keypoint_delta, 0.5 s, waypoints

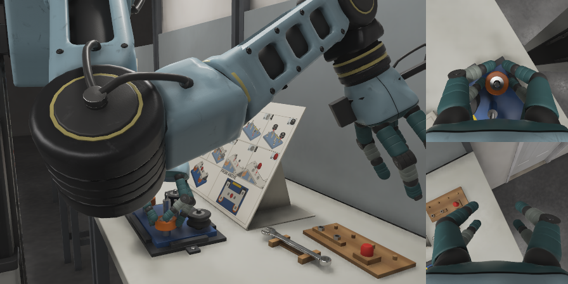R 243 128 456, 47 88 0, 1 0 -100, 59, tips 19 -38 131, 19 38 131, -19 38 131, -19 -38 131. L -98 291 706, -7 86 -50, -99 -1 12, 8, tips 19 15 128, 19 -9 126, -19 -27 131, -19 27 131. Base. Camera 353, 0 19 98, 100 0 0

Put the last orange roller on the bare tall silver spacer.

R499500501501499503501498494t500500500i500500500m500500500r500500500 L500502499474500504527500498t500514503i500481505m500499499r500501499 B500500500
